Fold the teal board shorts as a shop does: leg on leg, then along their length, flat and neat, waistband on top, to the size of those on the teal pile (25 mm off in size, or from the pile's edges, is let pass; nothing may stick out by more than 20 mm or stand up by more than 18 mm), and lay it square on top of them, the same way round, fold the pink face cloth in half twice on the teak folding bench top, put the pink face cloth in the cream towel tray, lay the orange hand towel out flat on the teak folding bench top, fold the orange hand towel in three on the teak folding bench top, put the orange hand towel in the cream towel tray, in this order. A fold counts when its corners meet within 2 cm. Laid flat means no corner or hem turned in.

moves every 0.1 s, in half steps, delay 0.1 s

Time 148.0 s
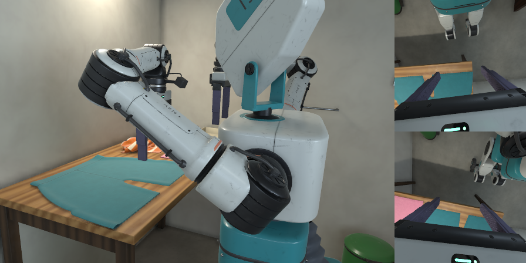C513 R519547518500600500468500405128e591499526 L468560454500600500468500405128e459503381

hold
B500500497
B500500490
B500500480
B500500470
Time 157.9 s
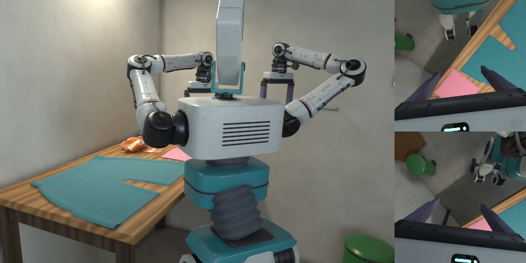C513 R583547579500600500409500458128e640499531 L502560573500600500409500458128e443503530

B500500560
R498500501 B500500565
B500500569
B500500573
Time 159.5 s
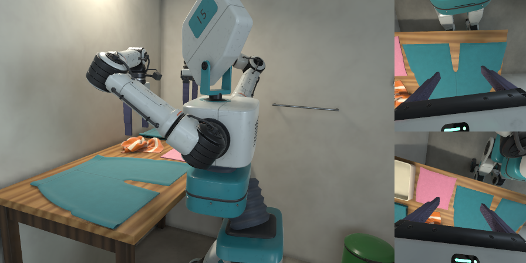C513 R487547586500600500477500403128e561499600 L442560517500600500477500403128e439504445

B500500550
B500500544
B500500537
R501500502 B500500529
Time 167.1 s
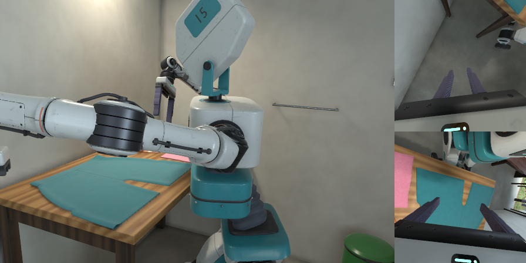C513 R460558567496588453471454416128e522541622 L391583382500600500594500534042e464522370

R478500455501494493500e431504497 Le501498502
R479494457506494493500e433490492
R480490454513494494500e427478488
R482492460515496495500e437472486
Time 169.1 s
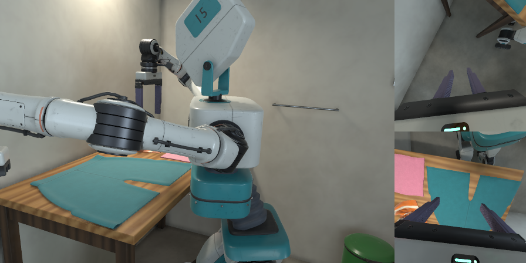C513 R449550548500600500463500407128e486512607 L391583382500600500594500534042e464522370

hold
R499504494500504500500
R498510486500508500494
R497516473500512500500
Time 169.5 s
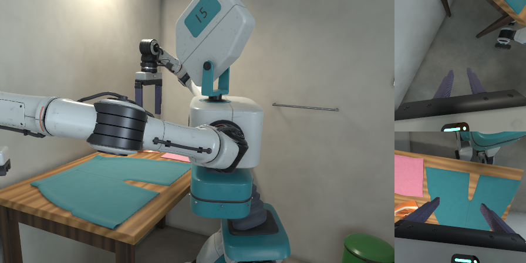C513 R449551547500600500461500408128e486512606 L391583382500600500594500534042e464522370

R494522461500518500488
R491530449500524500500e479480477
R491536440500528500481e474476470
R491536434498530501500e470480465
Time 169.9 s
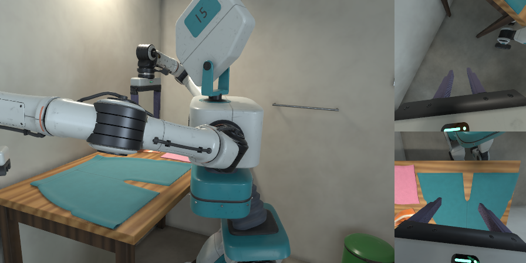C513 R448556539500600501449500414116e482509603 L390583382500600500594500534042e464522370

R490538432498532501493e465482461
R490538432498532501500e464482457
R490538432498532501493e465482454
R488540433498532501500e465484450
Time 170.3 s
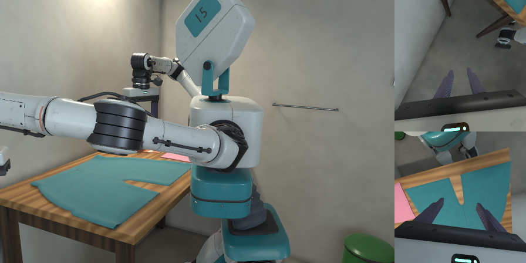C513 R446565523500600501428500431095e474504593 L390583382500600500594500534042e464522370

R488540433498532501493e466486447
R488538433498530501500e467488445
R488538433498530501494e467490440
R490538432498532501500e469492439
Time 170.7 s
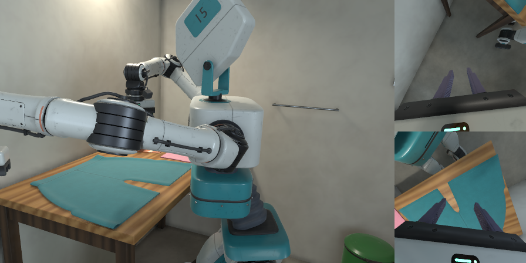C513 R443574508500600501413500451082e466501580 L391583382500600500594500534042e464522370

R490538432498532501493e472496436
R488538433498532501500e474498435
R488538433498532501493e476500434
R490538432498532501500e479504431
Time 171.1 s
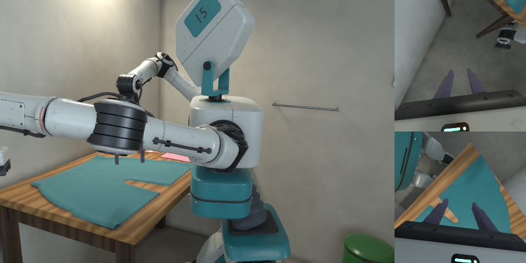C513 R441582494500600501404501471075e459500565 L391583382500600500594500534042e464522370

R490540432498532501493e482506429
R488540433498532501500
R488538433498532501493
R491538434498530501500
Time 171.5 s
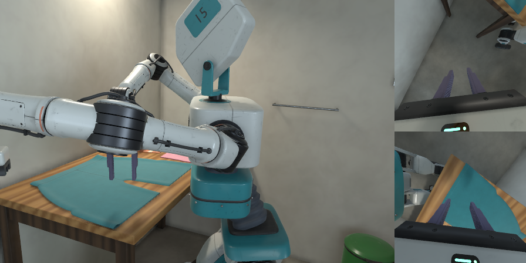C513 R438592477501600500400501499054e454501549 L391583382500600500594500534042e464522370

R491538434499530503494
R489538435499532503500
R490536437498530501495
R491530445498524501500
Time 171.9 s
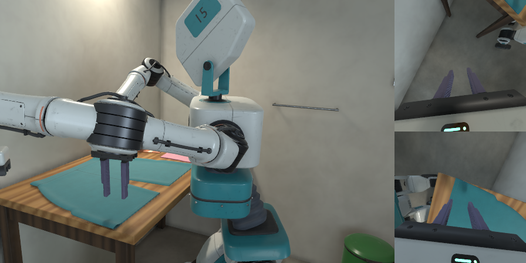C513 R436600465500600500402500520048e452506533 L391583382500600500594500534042e464522370

R492524458498520501500
R496516471498514501500
R496510482498508501500
R498504490
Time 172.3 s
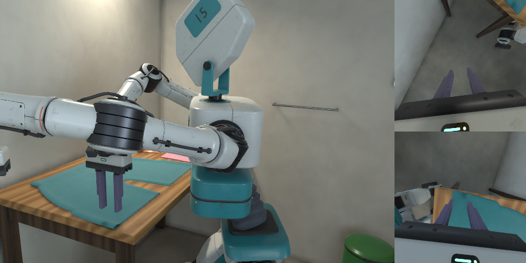C513 R435605454500600500407500536043e452511523 L390583382500600500594500534042e464522370

R499502498501502502500
R500500500
hold
hold
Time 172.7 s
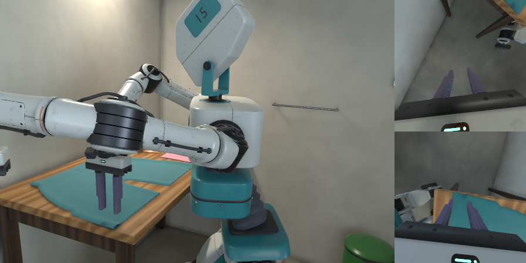C513 R435606453500600500407500538043e452511521 L391583382500600500594500534042e464522370

R498504501
R497508499
R499512498
R499512498
R499510498
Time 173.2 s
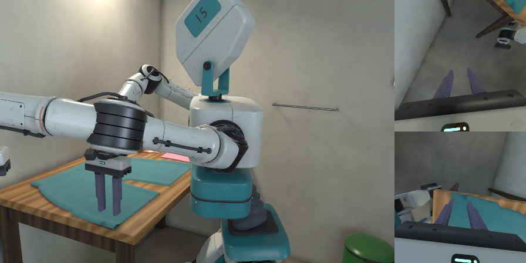C513 R434607453500600500407500538043e452512521 L390583382500600500594500534042e464522370

R499510498e492514501
R499512498
R497512499
R499510498
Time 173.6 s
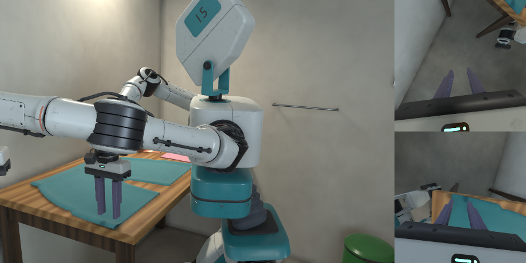C513 R434610453500600500407500538043e451515521 L390583382500600500594500534042e464522370

R499510498
R497510499
R497510499
R500508500
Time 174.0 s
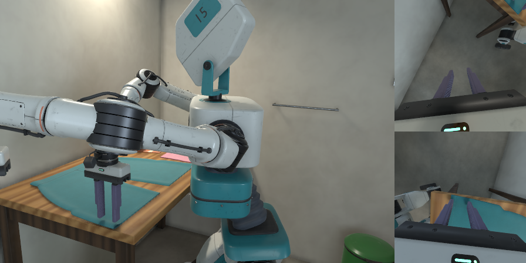C513 R434612453500600500407500538043e450516520 L391583382500600500594500534042e464522370

R502508499
R500510500
R500510500
R500508500
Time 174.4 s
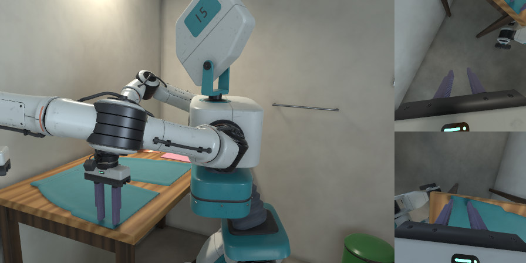C513 R434614453500600500407500538043e450517520 L391583382500600500594500534042e464522370

R500508500
R500508500
R500510500499500498497
R500510500
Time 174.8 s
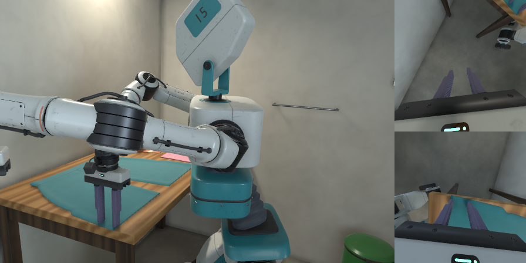C513 R434616453500600500407500538043e450518519 L391583382500600500594500534042e464522370

R500500500
hold
hold
hold
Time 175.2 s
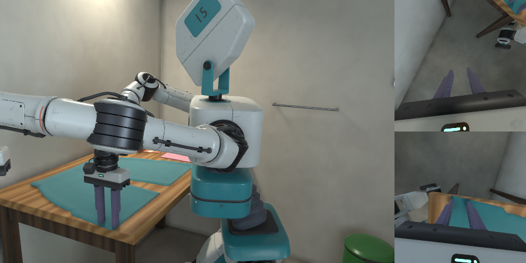C513 R434616453500600500407501538040e449519520 L390583382500600500594500534042e464522370

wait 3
R500502500
R500504500
R500506500
hold
R500506500
R500506500501500502497
R500506500501500502506
hold
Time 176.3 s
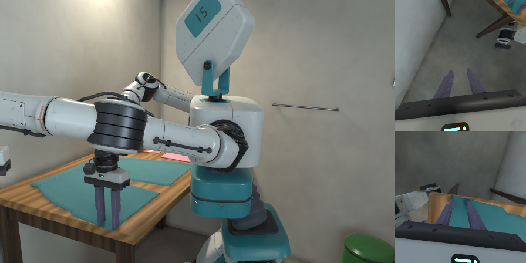C513 R434616453500600500407500538040e449519519 L391583382500600500594500534042e464522370

hold
R498508501500500500505
R498506501500500500504
R496506502500500500504
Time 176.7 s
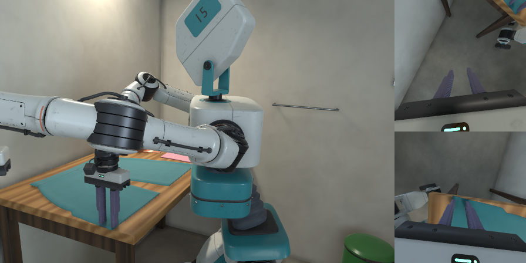C513 R434616452500600500407500538032e449519519 L391583382500600500594500534042e464522370

R495506502500500500504
R493506503500500500505
R493506503501500502505
R493506505501500502504
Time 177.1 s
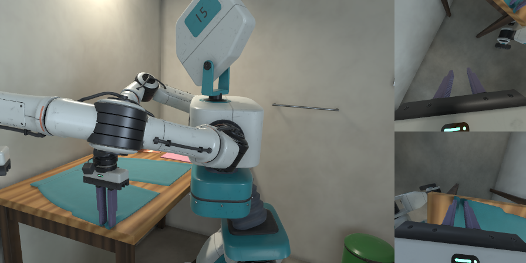C513 R433616453501600499407501538022e449519520 L391583382500600500594500534042e464522370

R493506505
R493506503500500500505
R493506503500500500504
R493506503501500502490
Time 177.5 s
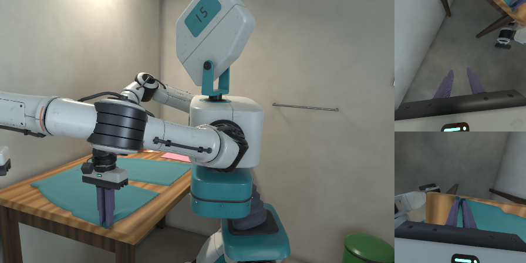C513 R432616453500600499407501538012e449519520 L391583382500600500594500534042e464522370

R493506503501500502494
R493506503
R492506506
R490506507
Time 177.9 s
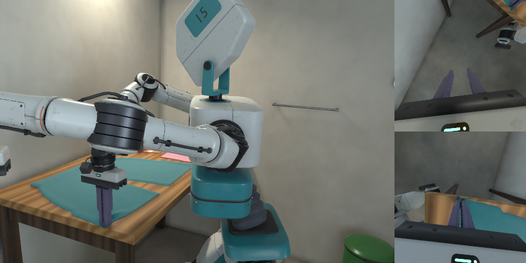C513 R431616454500600499407500538006e449519521 L391583382500600500594500534042e464522370

hold
R495506502
hold
hold
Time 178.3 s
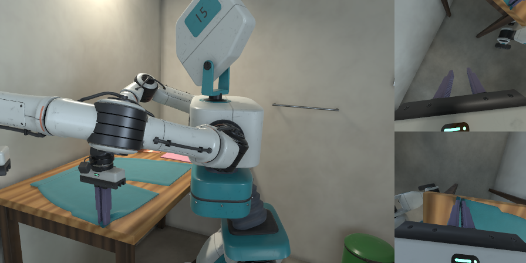C513 R430616454500600499407500538006e448520521 L391583382500600500594500534042e464522370

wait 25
R497500503
R496494506
R498484510
R501472513498498501500
R503462516496498502500
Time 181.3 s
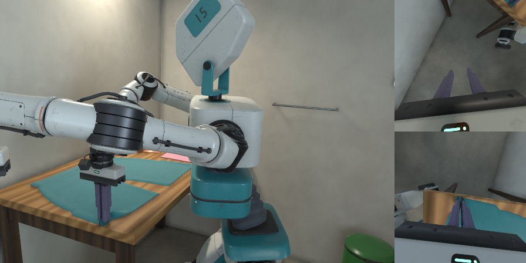C513 R430614456500600499407500538006e449518522 L390583382500600500594500534042e464522370

R502458521
R504460524496500502500
R504464529495500502500
R504466533495500502500
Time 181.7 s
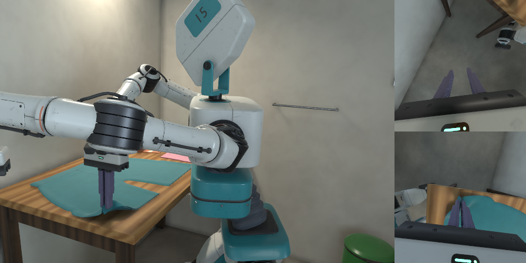C513 R430605461498600496407499537006e449512530 L390583382500600500594500534042e464522370

R505466537493500503500
R505468541492500501500
R507472545492500501500
R507476545493500503500
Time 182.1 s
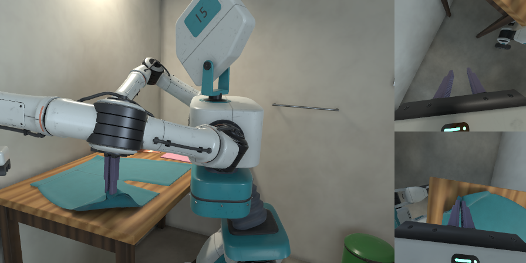C513 R431598469496599490407500537006e451506543 L391583382500600500594500534042e464522370

R507478545493500503500
R505484546492500501490e519486564
R505488546490500502500
R507488545491500504500
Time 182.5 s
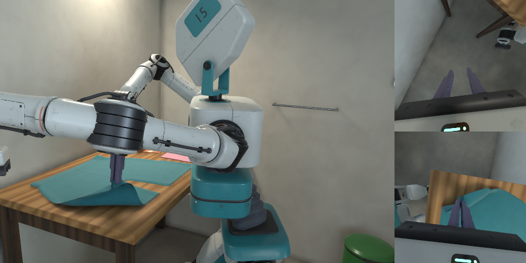C513 R433593479493598483407500537005e455502557 L390583382500600500594500534042e464522370

R506488548493500503500
R506490548493500503500
R506492548493500503500
R506492548492500501500
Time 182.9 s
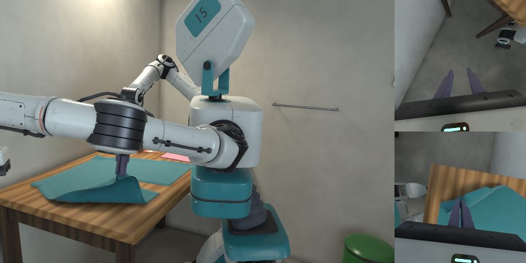C513 R434591490490597476407499537005e460502572 L390583382500600500594500534042e464522370

R507494545492500501500
R506498539493500503500
R505498533495500502500
R501498523
